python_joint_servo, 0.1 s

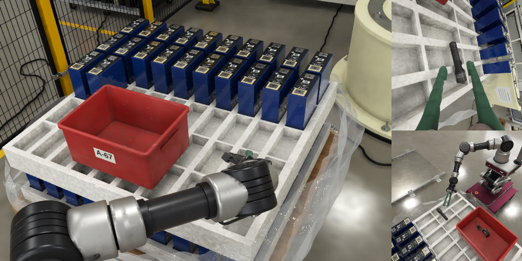R joints 44 90 49 77 -33 -5 62, 777 -66 518, 71 35 -61, 65 0 76, 52. Torso joints 7. Camera -239 -504 1558, 66 41 -63, 48 -87 -6
arm.servo_j([0.760, 1.578, 0.861, 1.344, -0.571, -0.079, 1.075])
arm.gripper.move(0.052)
torso.move(0.007)

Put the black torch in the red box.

arm.servo_j([0.743, 1.617, 0.882, 1.288, -0.585, -0.063, 1.060])
